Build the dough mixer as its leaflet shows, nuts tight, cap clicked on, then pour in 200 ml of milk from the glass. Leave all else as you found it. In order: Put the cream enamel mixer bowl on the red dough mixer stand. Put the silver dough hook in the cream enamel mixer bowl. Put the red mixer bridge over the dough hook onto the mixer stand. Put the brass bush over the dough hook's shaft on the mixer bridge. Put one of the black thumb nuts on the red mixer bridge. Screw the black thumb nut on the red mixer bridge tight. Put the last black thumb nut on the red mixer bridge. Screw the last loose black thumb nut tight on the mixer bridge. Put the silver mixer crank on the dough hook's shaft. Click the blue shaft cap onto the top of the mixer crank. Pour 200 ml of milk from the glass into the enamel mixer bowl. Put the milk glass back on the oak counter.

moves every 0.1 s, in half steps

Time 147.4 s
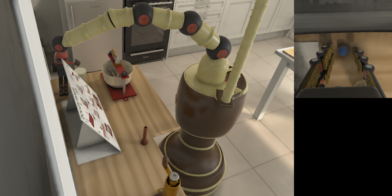C541 R403722510490599496458499591042e508614524

hold
R502498501
R504496502499500502461
hold
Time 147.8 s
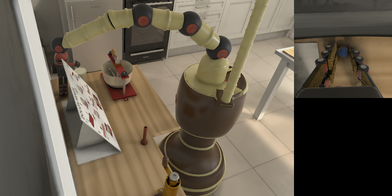C541 R403723510490599496458500591023e508615524

hold
hold
R502472501
R502446501
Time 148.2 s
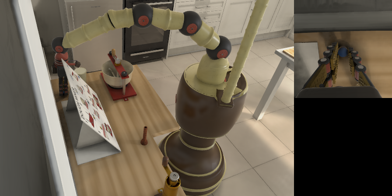C541 R403722510490599496458500591020e508614524

R501416503500500500500
R505404503
R501390503
R502384501
